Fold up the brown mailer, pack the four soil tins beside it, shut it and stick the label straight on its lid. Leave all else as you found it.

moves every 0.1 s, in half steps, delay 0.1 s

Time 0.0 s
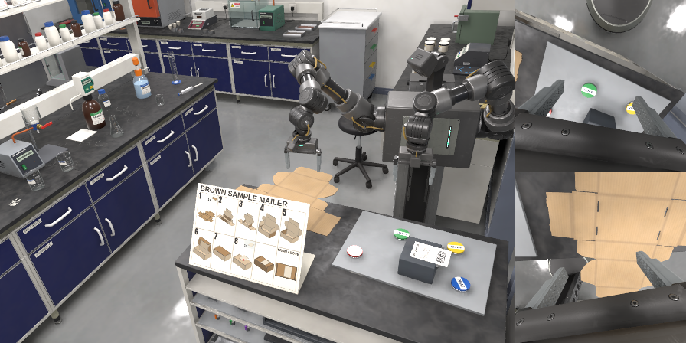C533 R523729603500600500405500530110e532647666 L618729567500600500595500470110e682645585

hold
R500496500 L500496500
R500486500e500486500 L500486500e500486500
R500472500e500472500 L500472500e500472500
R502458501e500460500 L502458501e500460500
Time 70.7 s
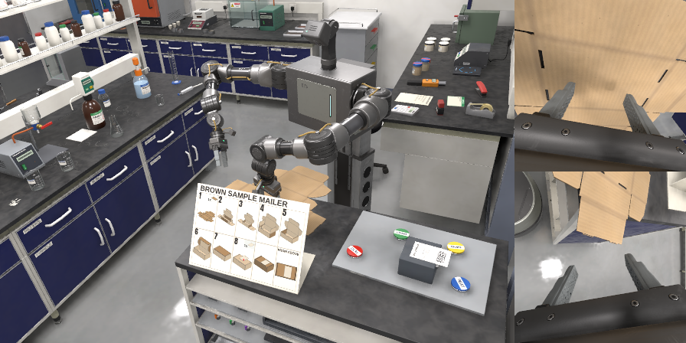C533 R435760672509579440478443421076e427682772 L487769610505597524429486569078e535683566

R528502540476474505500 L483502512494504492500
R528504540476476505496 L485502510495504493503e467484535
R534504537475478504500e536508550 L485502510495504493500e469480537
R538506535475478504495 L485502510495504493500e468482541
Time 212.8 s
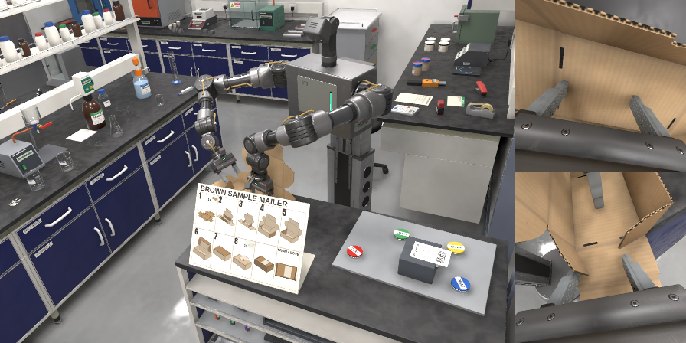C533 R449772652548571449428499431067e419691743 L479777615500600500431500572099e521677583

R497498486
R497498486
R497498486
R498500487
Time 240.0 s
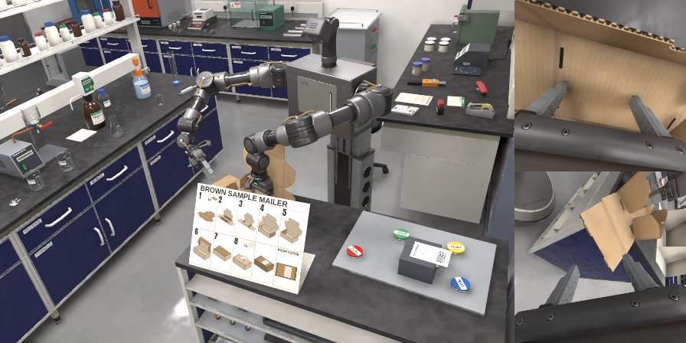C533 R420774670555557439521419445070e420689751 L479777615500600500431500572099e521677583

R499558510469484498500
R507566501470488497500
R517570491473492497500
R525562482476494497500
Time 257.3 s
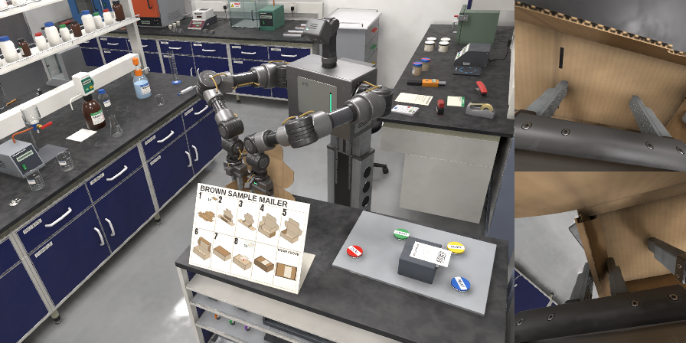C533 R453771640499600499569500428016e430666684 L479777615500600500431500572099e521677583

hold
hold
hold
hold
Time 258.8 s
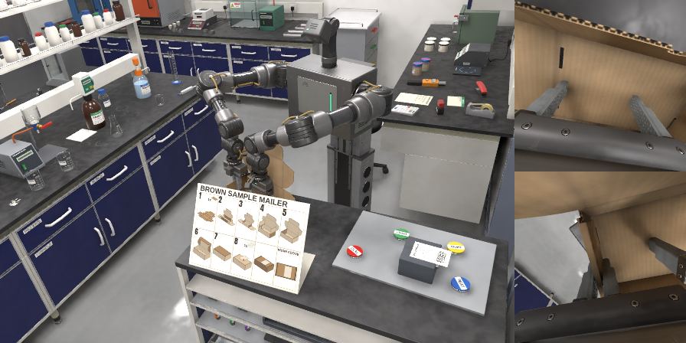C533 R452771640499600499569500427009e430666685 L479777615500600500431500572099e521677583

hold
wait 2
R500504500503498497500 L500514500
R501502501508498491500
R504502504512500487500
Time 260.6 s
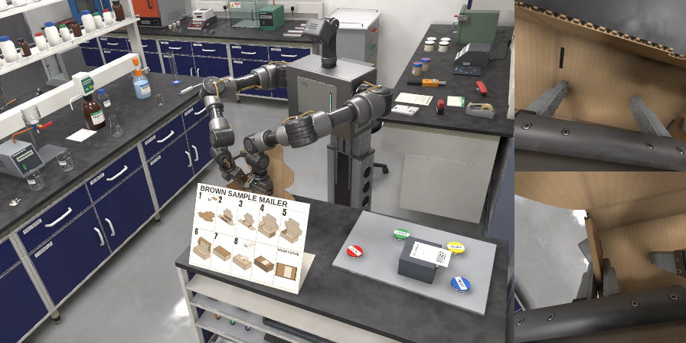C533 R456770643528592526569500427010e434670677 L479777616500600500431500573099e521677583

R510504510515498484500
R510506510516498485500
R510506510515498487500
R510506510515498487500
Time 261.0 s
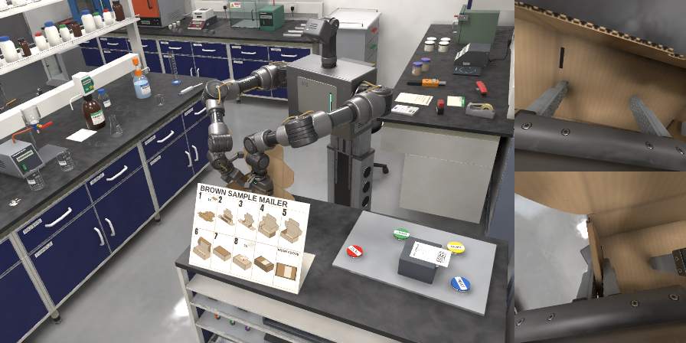C533 R457770644537586534568500427010e437673673 L479777616500600500431500573099e521677583

R512506511515498487500
R510506510514498488500
R497502497499500501500
hold
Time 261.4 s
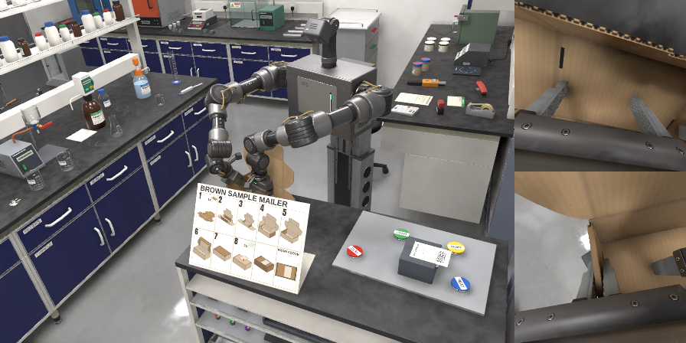C533 R458770645544580540568500426010e441676668 L479777616500600500431500573099e521677583

R496500496
hold
hold
hold
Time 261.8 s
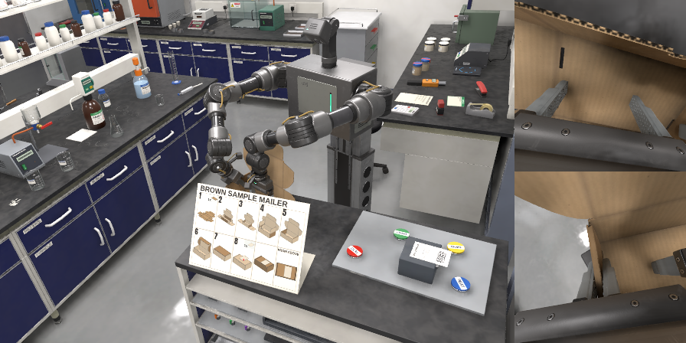C533 R458770645542583538568500426009e440675670 L479777616500600500431500572099e521677583

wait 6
R497502497
R497504497
R497506497
R497508497
R497510497 L501516499
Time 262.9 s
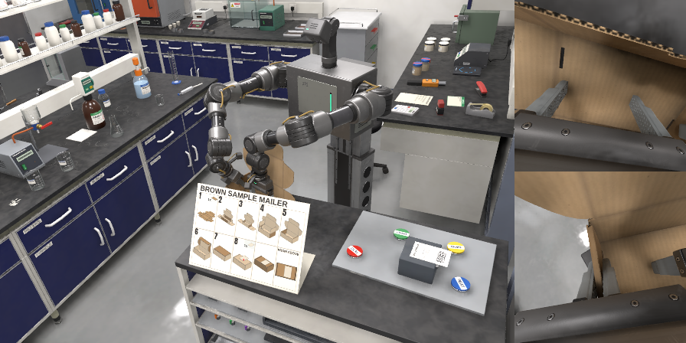C533 R458770645542583538568500426009e440675670 L479777616500600500431500572099e521677583

R499510499
R499512499
R499512499
R499512499
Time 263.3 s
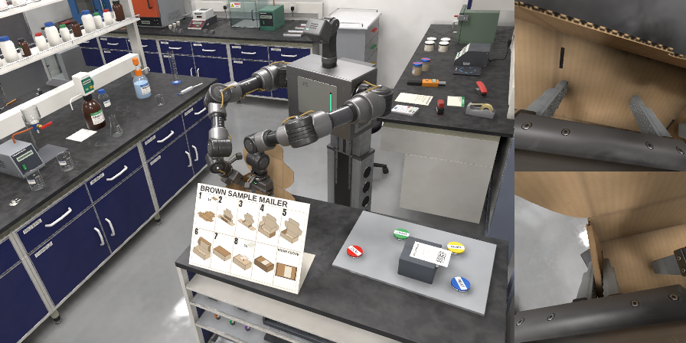C533 R458771645542582538568500426010e440676669 L479777616500600500431500572099e521677583

R499512499
R499514499
R499514499
R499514499
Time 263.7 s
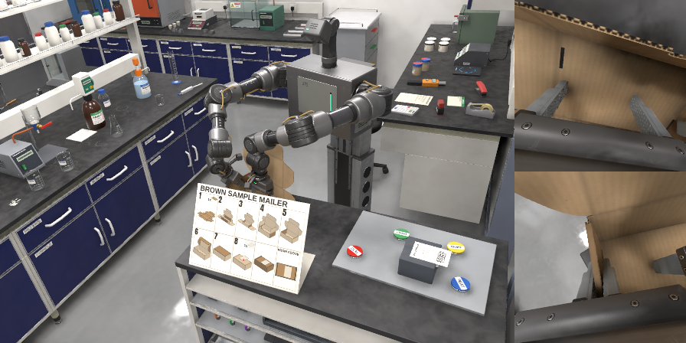C533 R458772645542582538568500426010e440676669 L479777616500600500431500572099e521677583

hold
R500512500
R500514500
R500514500
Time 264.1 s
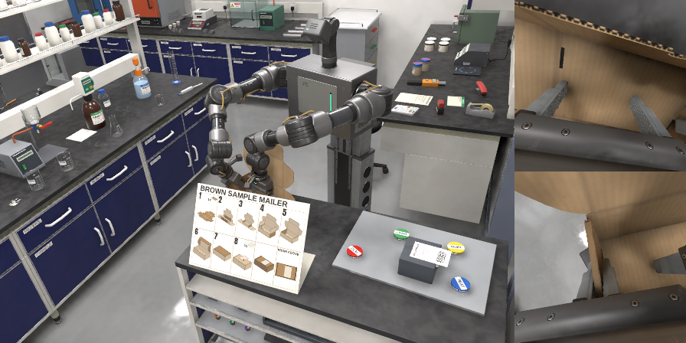C533 R458773645542583538568500426010e440677669 L479777616500600500431500572099e521677583

R500514500
R500514500
R500514500
R500516500
R500516500
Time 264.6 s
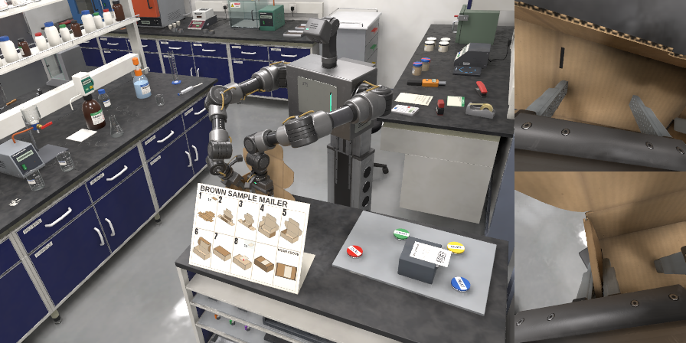C533 R458773645541583538568500426010e440677669 L479777616500600500431500572099e521677583

R500516500
hold
hold
hold
hold
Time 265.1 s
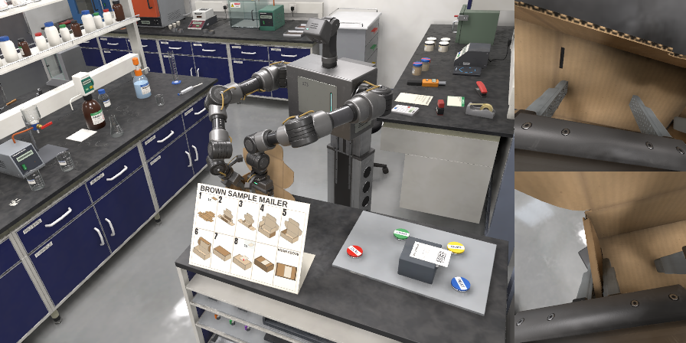C533 R457774645541583537568500426009e440678669 L479777616500600500431500572099e521677583

hold
R501516501
hold
R501518501
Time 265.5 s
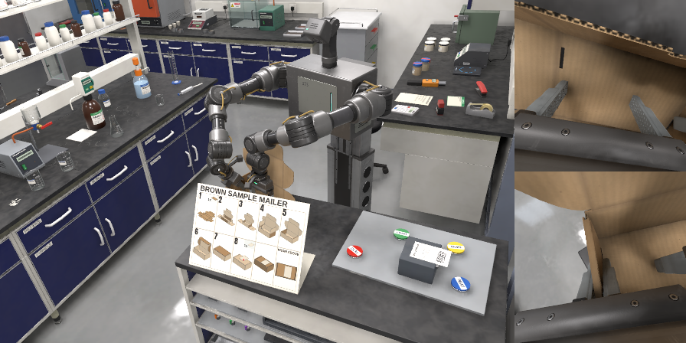C533 R457774645540584537568500426010e440678669 L479777616500600500431500572099e521677583

R501520501
hold
R501520501
hold
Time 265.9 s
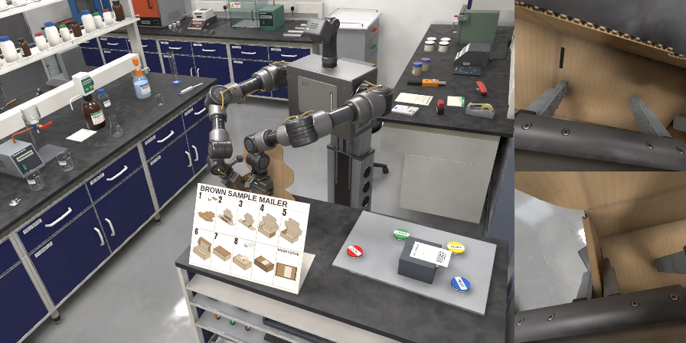C533 R457774645540584537568500426010e440678670 L479777616500600500431500572099e521677583

R503522503
hold
R503522503 L501518499
R503522503
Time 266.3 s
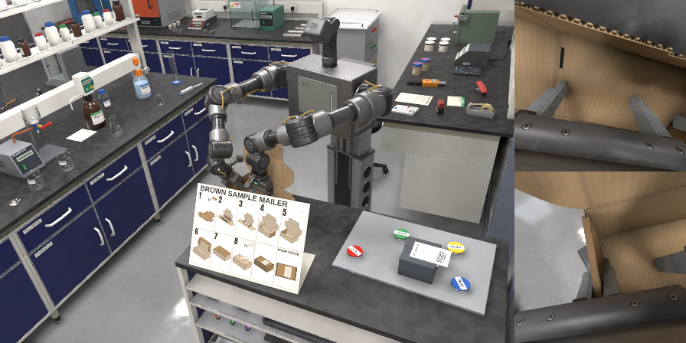C533 R457774645540584536568500427010e440678670 L479777616500600500431500572099e521677583

R503524503
hold
hold
hold
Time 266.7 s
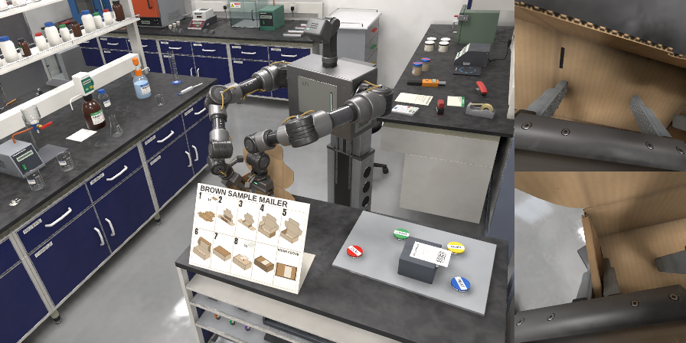C533 R457775645539585536568500427010e440678670 L479777616499600500431500572099e521677583

hold
hold
hold
hold
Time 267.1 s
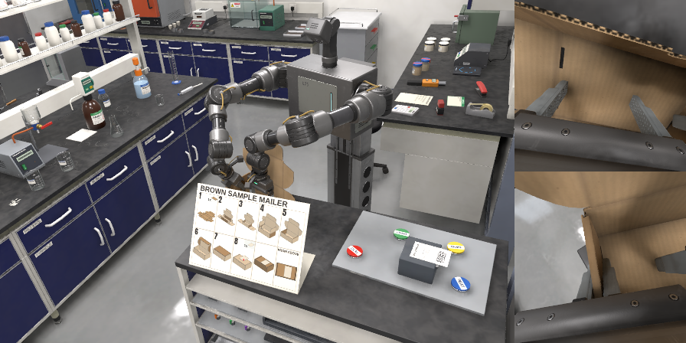C533 R457775644539585536568500427010e440678670 L479777616499600500431500572099e521677583

hold
hold
R496504496500500500500
hold
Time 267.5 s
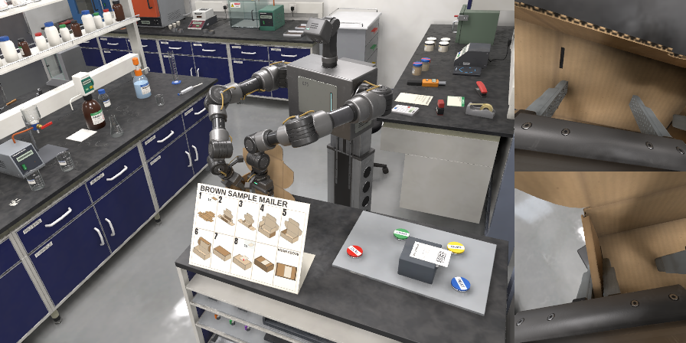C533 R457775644539585536568500427010e440678670 L479777616499600500431500572099e521677583

hold
hold
R497502497500500500500
hold
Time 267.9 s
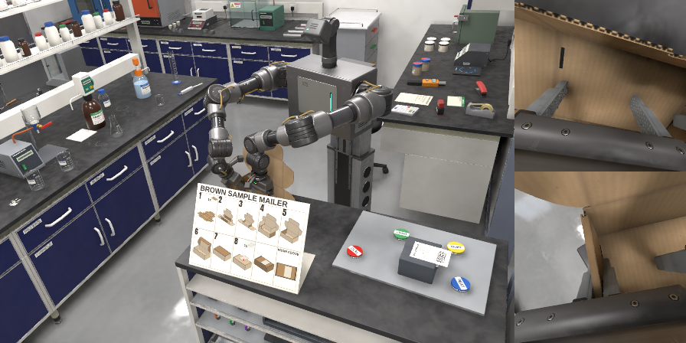C533 R457775644538586534568500426009e439677671 L479777616500600500431500572099e521677583

hold
hold
hold
R499502499500500500500
hold
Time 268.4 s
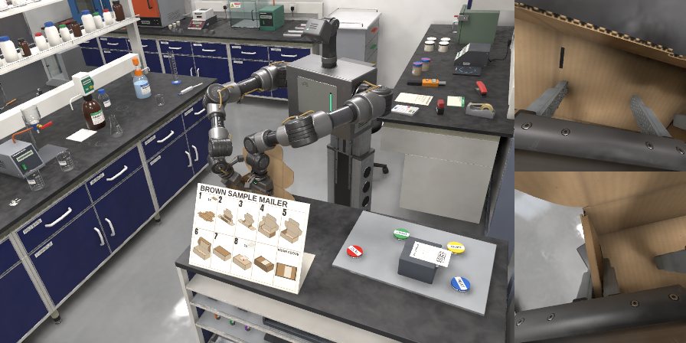C533 R457775644537587533568500426009e438677672 L479777616500600500431500572099e521677583

hold
hold
R499502499501500499505
L501516499
hold
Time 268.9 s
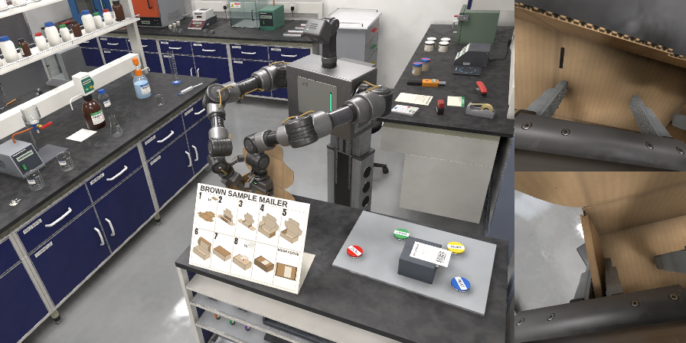C533 R457774644537587533567500426014e438677672 L479777616500600500431500572099e521677583

R499502499500500500497
hold
R499502499501500499507
hold
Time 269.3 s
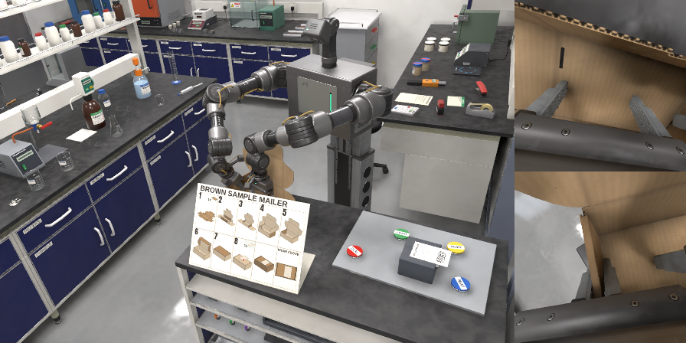C533 R457774644537587533567499426012e438677672 L479777616500600500431500572099e521677583

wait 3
R499506501
R505514507503500497500
R510518510505500494500
R499502499500500500500
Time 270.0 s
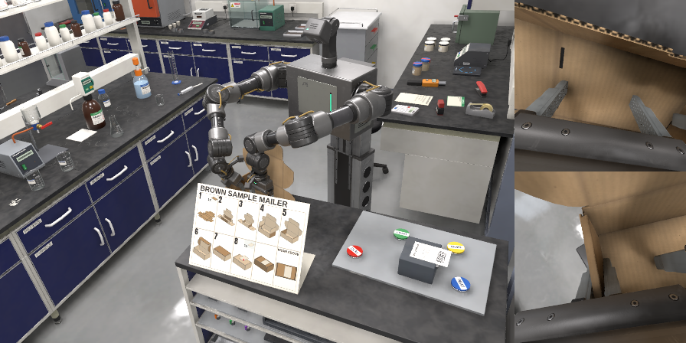C533 R457775644538586533567499426012e438677672 L479777616500600500431500572099e521677583

hold
hold
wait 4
R499500501
R499496501
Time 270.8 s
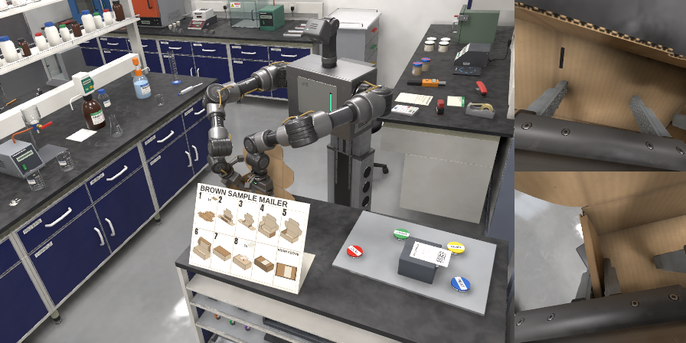C533 R457775644537587533567499426012e438677672 L479777616500600500431500572099e521677583

R500492500
R500492500
R499492499
R499492499
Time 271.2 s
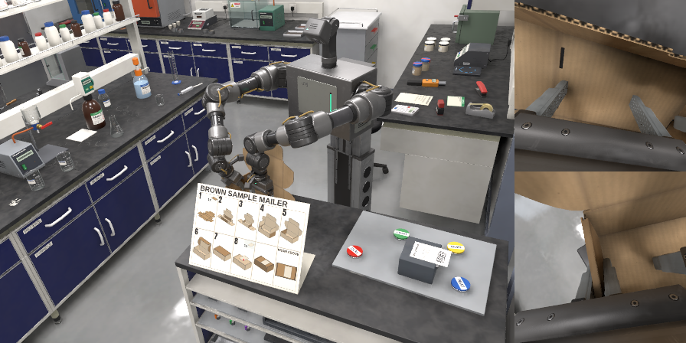C533 R457773644537587533567499426012e437676673 L479777616500600500431500572099e521677583

R499494499 L501514499
hold
hold
hold
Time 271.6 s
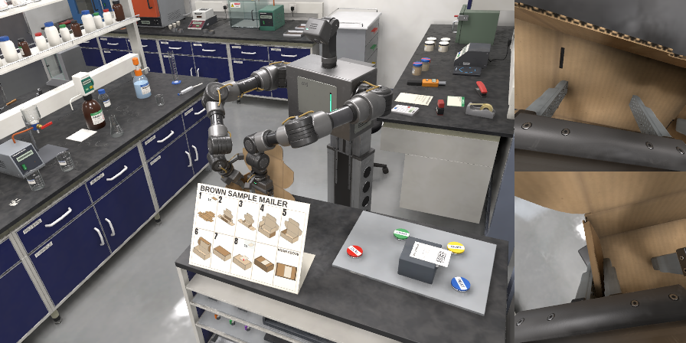C533 R457772644538587533567499426012e437675673 L479777616500600500431500572099e521677583

R500500503503500497500
R502498504505500494500
R503500506507500493500
R503500506508500494500
R503500506508500494500
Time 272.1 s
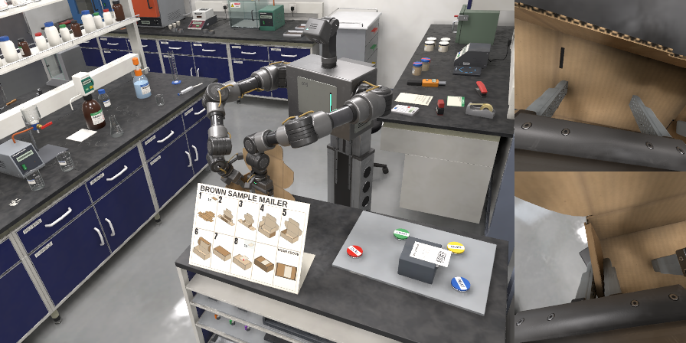C533 R458772645540584535567499426012e438676672 L479777616500600500431500572099e521677583

R506500505507500493500
R505500507507500493500
R503500506507500493500
R500500503
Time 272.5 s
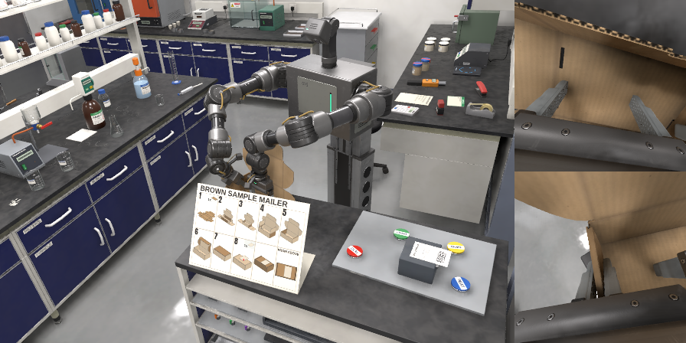C533 R459771646544581539567499426012e440677669 L479777616500600500431500572099e521677583

hold
hold
R499502501
R499504501503500500500
R499506501
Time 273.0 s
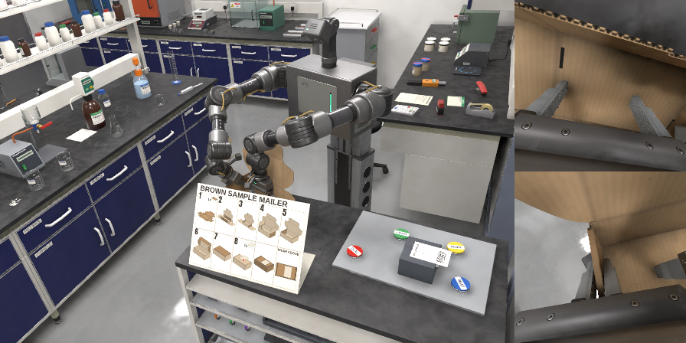C533 R459771646546579541567499426012e441677668 L479777616500600500431500572099e521677583

R499508501
R499508501
hold
R497506500
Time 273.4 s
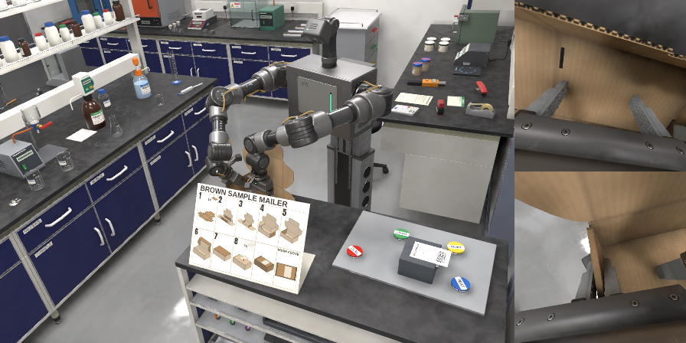C533 R459772647546579541567500426012e441678668 L479777616500600500431500572099e521677583

R497508500
R499510501
R499510501 L501516499
R499510501
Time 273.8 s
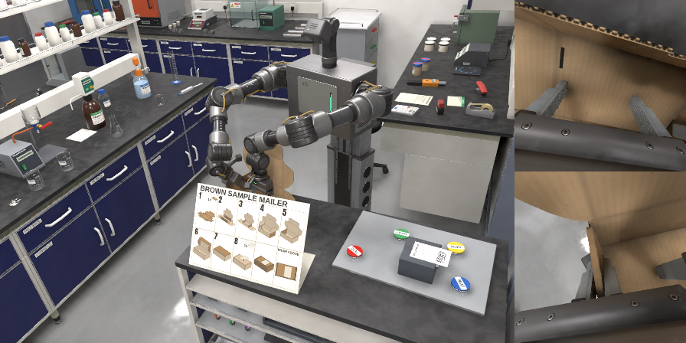C533 R459772647546579541567500426012e441678668 L479777616500600500431500572099e521677583

R499510501
R499512501
R499514501
R499514501
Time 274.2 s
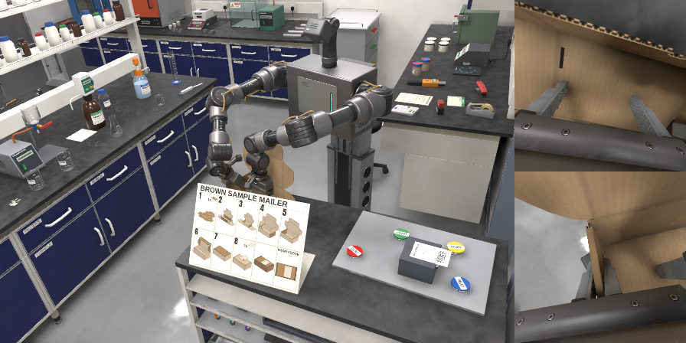C533 R459773646545579541567500426012e441679668 L479777616500600500431500572099e521677583

R499516501
hold
R500516503
R500518503
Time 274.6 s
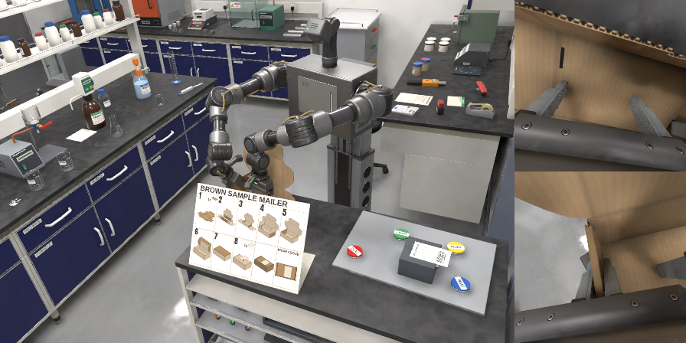C533 R459773646544580540567500426012e441679669 L479777616500600500431500572099e521677583

R500518503
R500520503505500494500
R500520503
R502522504
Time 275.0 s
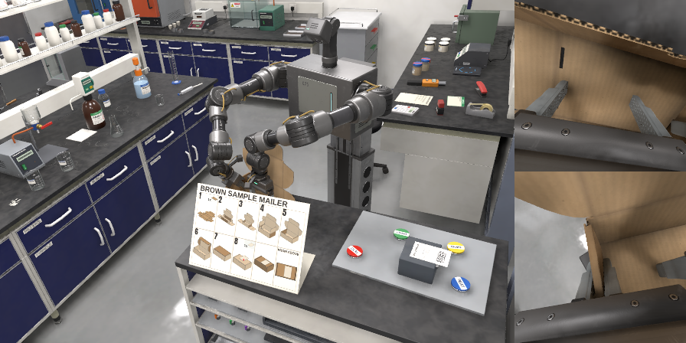C533 R459774646544581539567499426012e440679669 L479777616499600500431500572099e521677583

R500522506 L500518500
R500522506
hold
hold
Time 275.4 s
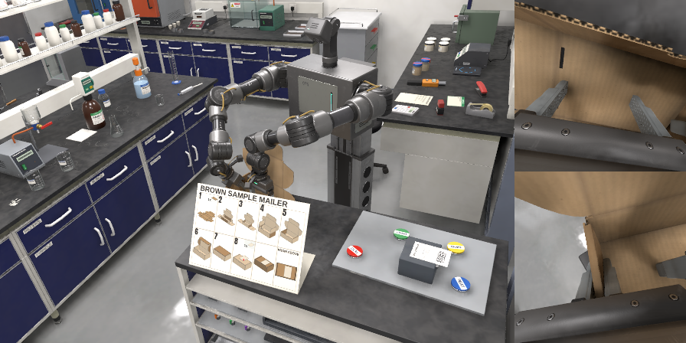C533 R459774646543582538567499426012e440679669 L479777616499600499431500572099e521678583

hold
hold
hold
hold
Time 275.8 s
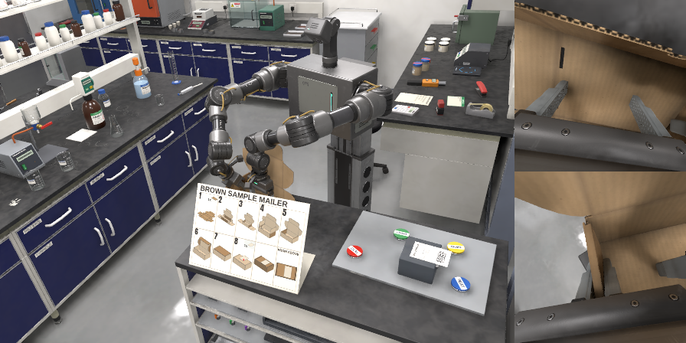C533 R459774646543582538567499426012e440679670 L479777616499600499431500572099e521678583

hold
hold
hold
hold
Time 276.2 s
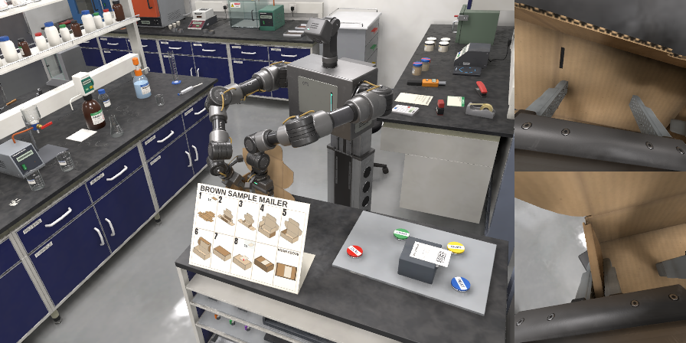C533 R459774646543582538567499426012e440679670 L479777616499600499431500572099e521678583

hold
hold
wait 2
R502520507510500493500
R500520508511500494500
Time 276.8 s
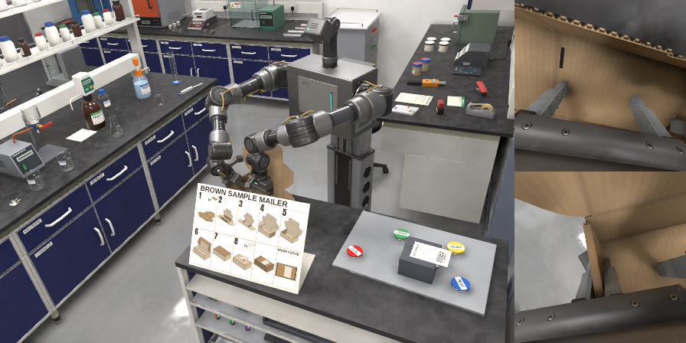C533 R459774646543582538567499426012e440679670 L479777616499600499431500572099e521678583

hold
R500520508512500492500
R500520508514500494500
R500520508
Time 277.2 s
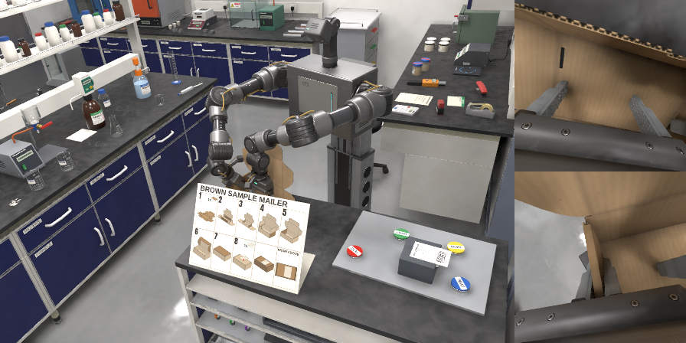C533 R459774646542582539567501425012e440679669 L479777616499600500431500572099e521678583

R500520508511500494500
R499520510513500495500
hold
R499520510513498495500
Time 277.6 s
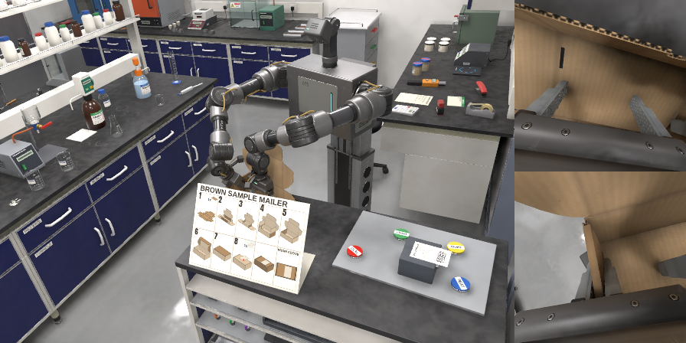C533 R458774646541582540566503425012e441679668 L479777616499600500431500572099e521678583

hold
hold
hold
R499520510511498494500
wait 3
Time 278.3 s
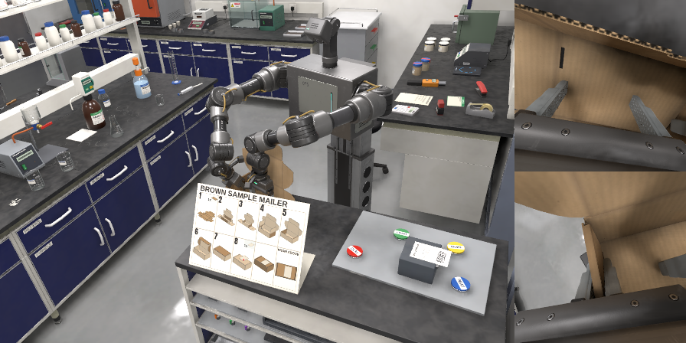C533 R458774646541582540566504425012e441679668 L479777616499600500431500572099e521678583

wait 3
R499520510512498492500
hold
hold
R499522510514498491500
hold
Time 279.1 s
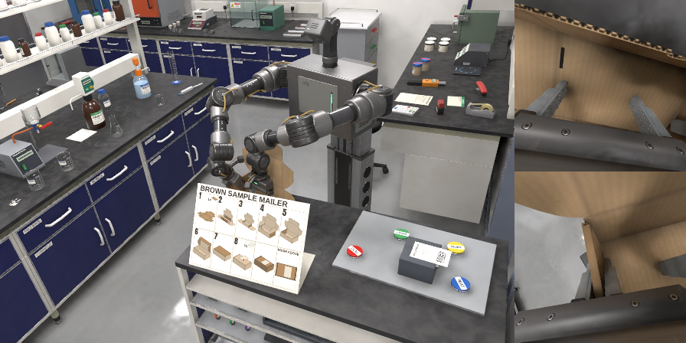C533 R458774646541582541566504425012e441679668 L479777616499600499431500572099e521678583

hold
hold
R499522510515498490500 L501520499
hold
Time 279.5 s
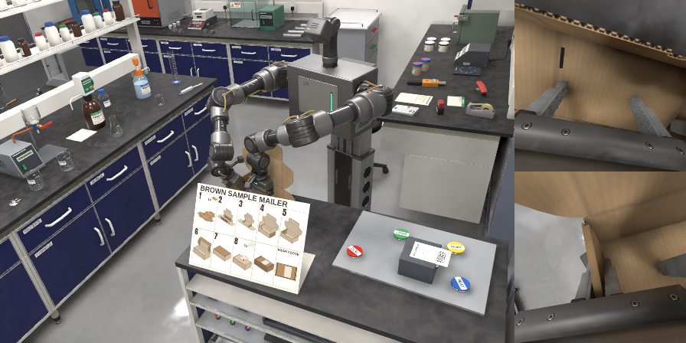C533 R459774646541581541566504425012e442679667 L479777616499600499431500572099e521678583

R497524509
hold
R498524511517498488500
hold
